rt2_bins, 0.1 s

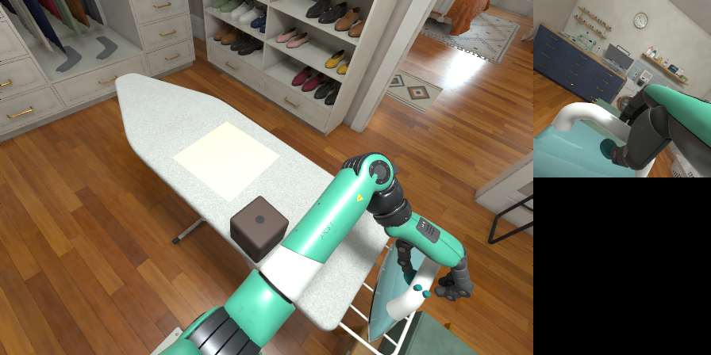R 677 -213 983, -1 -41 -91, -2 -91 41, 45, tips 21 25 153, 30 91 155, 6 91 154. Camera 312 -24 1477, 51 34 -79, 66 -75 11

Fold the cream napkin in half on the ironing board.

0 127 130 135 128 128 128 150 129 126 128 128 129 128 128 130 128
